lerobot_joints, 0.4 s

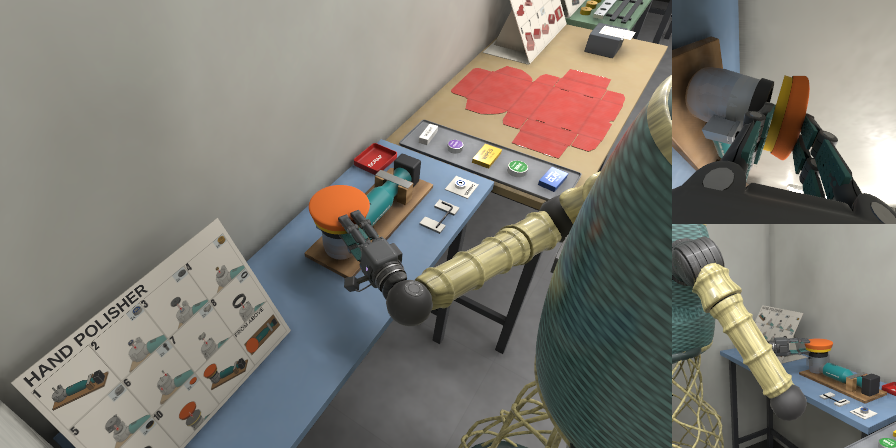R joints 21 29 112 121 -61 100 -11, 615 -93 151, 89 -45 0, 0 0 100, 35. Torso joints 804. Base. Camera 162 527 929, 44 -55 -71, -80 -59 -4
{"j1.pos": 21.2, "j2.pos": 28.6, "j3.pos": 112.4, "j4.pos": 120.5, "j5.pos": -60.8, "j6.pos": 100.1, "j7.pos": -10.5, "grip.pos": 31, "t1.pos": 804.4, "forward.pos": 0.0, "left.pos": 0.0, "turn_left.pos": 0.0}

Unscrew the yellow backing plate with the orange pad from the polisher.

{"j1.pos": 22.0, "j2.pos": 36.5, "j3.pos": 110.0, "j4.pos": 125.2, "j5.pos": -56.9, "j6.pos": 90.7, "j7.pos": -6.4, "grip.pos": 0, "t1.pos": 804.1, "forward.pos": 0.2, "left.pos": 0.0, "turn_left.pos": 0.0}
